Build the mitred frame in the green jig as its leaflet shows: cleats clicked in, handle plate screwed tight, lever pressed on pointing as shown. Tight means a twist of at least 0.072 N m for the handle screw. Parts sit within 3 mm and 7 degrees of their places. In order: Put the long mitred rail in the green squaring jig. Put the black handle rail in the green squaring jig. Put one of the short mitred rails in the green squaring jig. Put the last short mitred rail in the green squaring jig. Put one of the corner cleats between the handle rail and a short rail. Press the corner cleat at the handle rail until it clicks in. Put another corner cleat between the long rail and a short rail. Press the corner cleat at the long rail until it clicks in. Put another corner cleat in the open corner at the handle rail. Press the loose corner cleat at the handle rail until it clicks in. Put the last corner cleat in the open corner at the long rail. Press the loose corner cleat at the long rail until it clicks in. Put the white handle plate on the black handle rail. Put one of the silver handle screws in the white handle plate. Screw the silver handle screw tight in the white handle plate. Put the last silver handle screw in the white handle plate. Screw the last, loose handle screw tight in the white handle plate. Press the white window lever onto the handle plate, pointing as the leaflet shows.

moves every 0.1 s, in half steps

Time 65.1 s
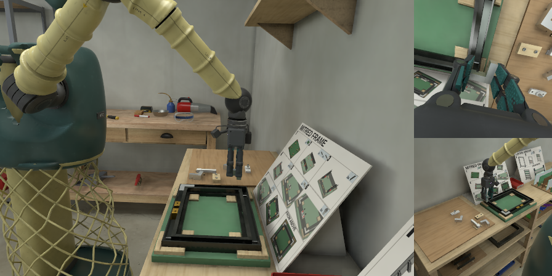C514 R526583466500600500510500600046e439448436

R519524462500490498500
R516524473
R509520483
R503510492498500500500
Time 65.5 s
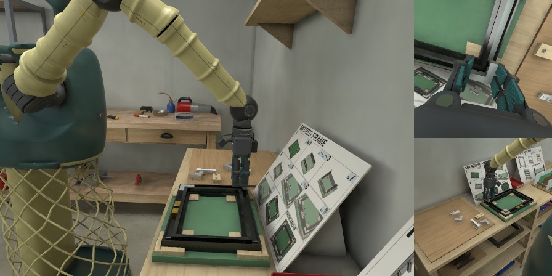C514 R530588457500600500503500600046e441453432

hold
hold
hold
hold
R500500500
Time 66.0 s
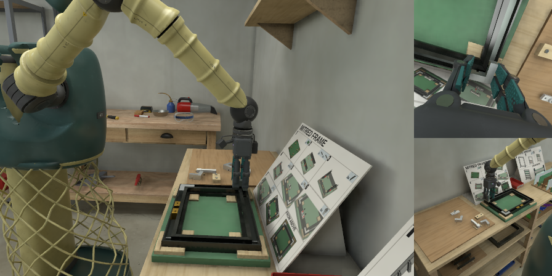C514 R530588457500600500503500600046e441453432

R500504500
R500506500502500500500
R500508500
R500508500
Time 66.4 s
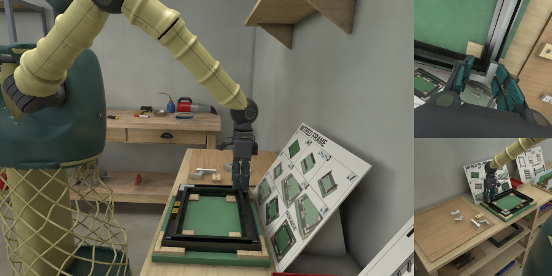C514 R530590457500600500503500600046e442454431

R498506502
R498506502
R500510502
R500512500
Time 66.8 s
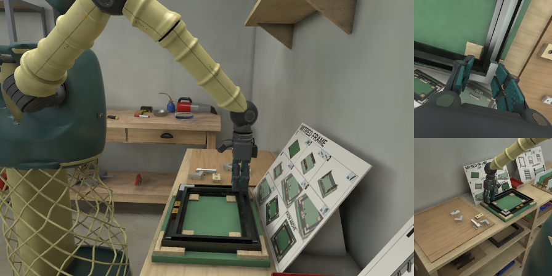C514 R530592457500600500503500600046e443455432

R500510500
R500508500
hold
hold
